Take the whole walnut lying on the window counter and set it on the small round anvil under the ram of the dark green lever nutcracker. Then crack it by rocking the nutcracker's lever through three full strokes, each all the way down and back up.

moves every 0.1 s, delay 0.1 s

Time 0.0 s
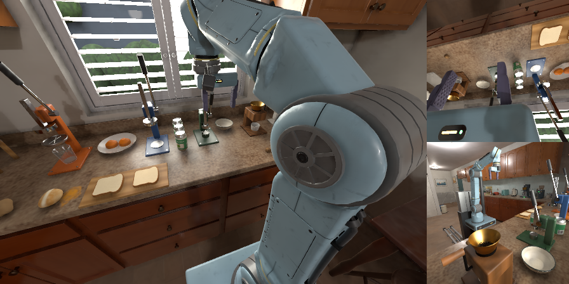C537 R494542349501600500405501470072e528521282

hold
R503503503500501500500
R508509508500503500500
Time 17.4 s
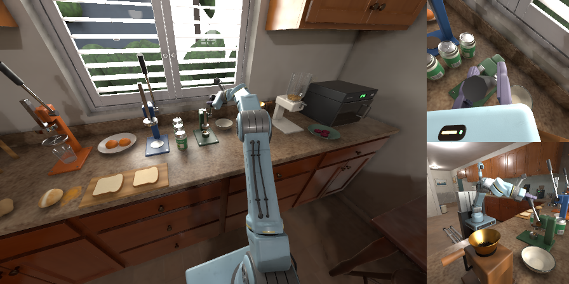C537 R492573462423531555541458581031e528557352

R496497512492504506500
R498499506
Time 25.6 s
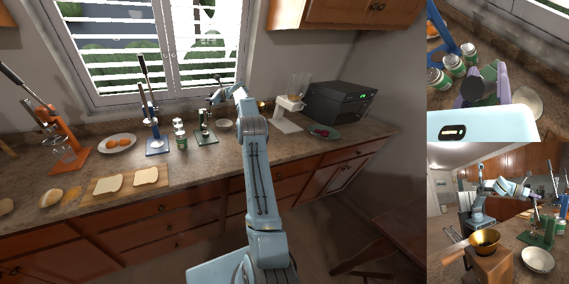C537 R491571466423531555547470583032e529565357

hold
R502500500501500499505
R503500499502499498517
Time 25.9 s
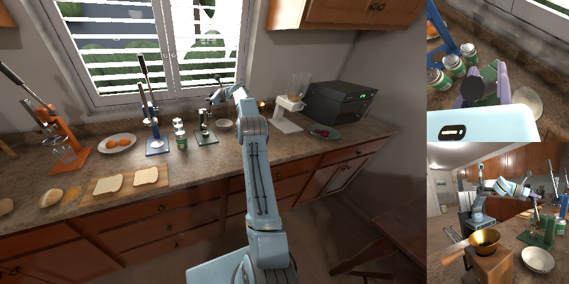C537 R491571466423531556548470583032e529565357

R506499497504499498500
R508498495504499497513
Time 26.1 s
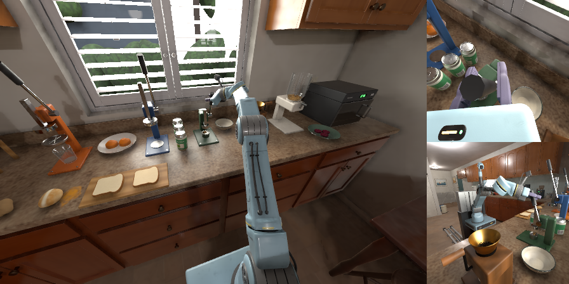C537 R491571466423531556547468583039e530564357

R514495491503499498500
R521492487502499499500
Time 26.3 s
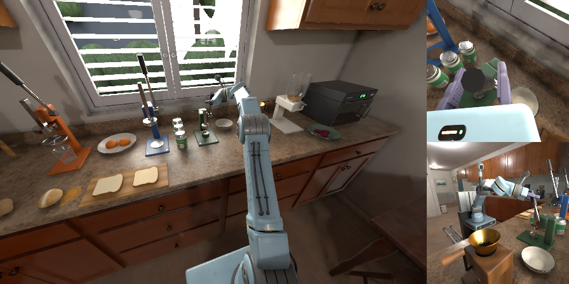C537 R493571465423531556545465582052e530562356

R526489482
R529487479
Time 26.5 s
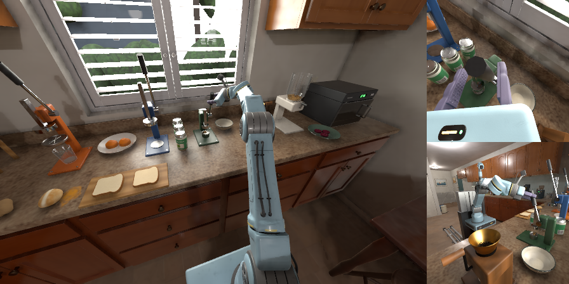C537 R497569462423531556545463582052e533559353

R534486476
R536486475
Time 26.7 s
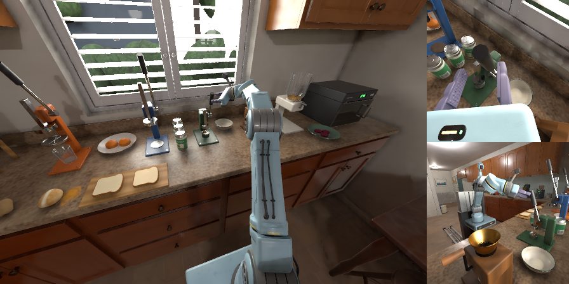C537 R503567458423530556544463582052e536554349

R531488478
R523491484
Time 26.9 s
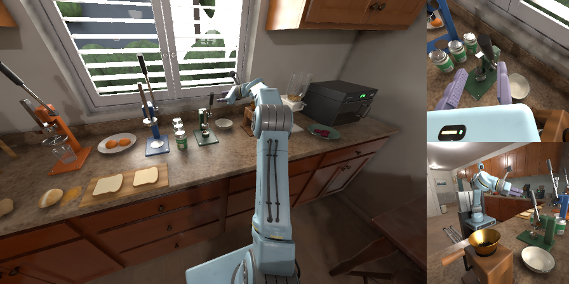C537 R511564452423530556545463582052e540549343

R512496492
hold
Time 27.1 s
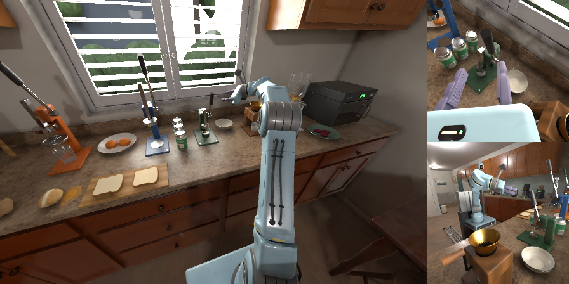C537 R516561448423531556544463582052e542546340

hold
hold
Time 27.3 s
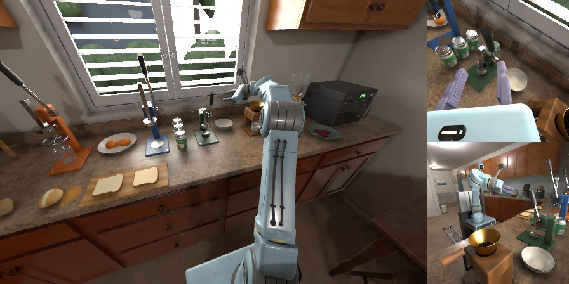C537 R517561448423531556544463582052e542546340

hold
hold
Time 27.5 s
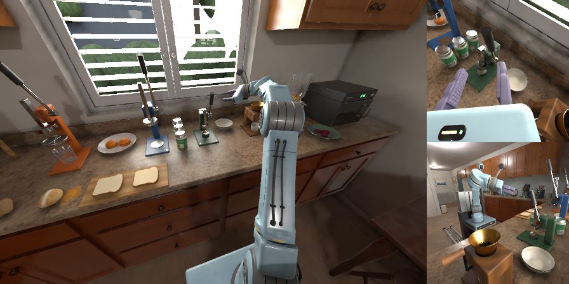C537 R517561448423531556544463582052e542546340

hold
hold
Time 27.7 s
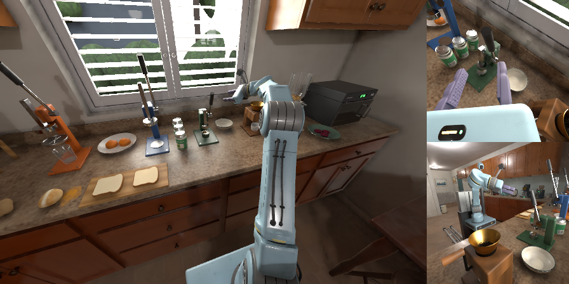C537 R517561448423531556544463582052e542546340

hold
hold
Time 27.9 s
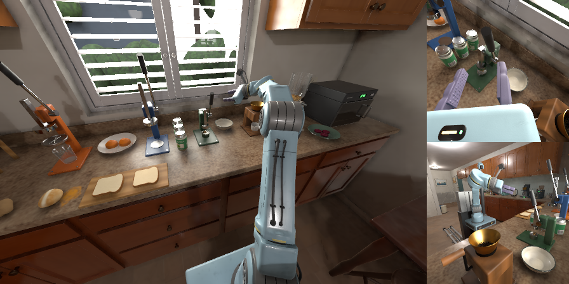C537 R517561448423531556544463582052e542546340

hold
hold
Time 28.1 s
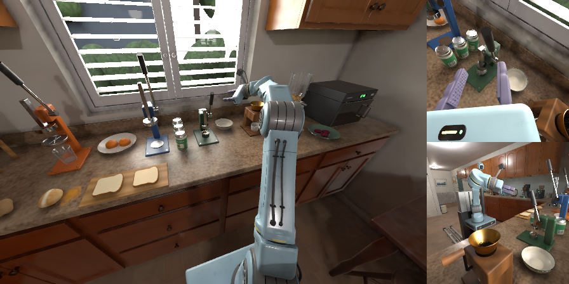C537 R517561448423531556544463582052e542546340

done
